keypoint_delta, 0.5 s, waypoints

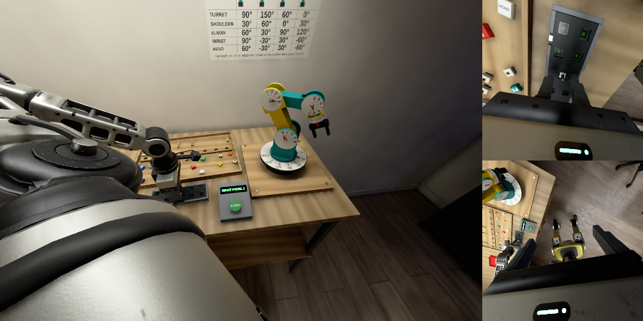R 284 -54 144, 0 100 0, 71 0 -71, 110. L -212 448 325, 0 100 0, 20 0 -98, 30. Base. Head 45 43. Camera 482, 0 68 73, 100 0 0

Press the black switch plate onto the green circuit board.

R500500500 L500515500500500499500500499 B500500500
